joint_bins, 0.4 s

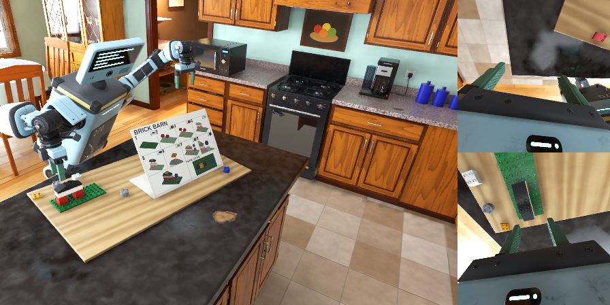R joints 73 123 -38 111 115 -94 120, 267 -573 161, 0 0 -100, 86 -51 0, 54. L joints 162 46 -105 87 -59 110 14, 470 300 294, 0 0 -100, -47 -88 0, 110. Torso joints 405. Base. Camera 1040 -1450 831, -14 87 -47, 98 20 7

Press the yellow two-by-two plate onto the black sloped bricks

128 128 127 127 128 128 127 124 128 127 128 128 128 128 128 255 128 133 167 119
